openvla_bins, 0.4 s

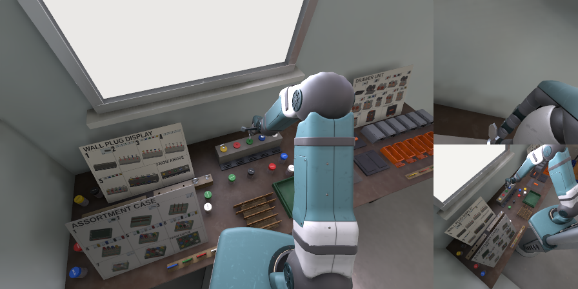R 173 -60 951, -14 51 85, 18 -83 53, 0, tips 15 38 124, 16 56 126, 7 45 65. Base. Camera 910, 0 -58 -82

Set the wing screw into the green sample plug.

132 136 139 128 128 128 0 128 128 128 128 128 128 128 128 128 128 128 128
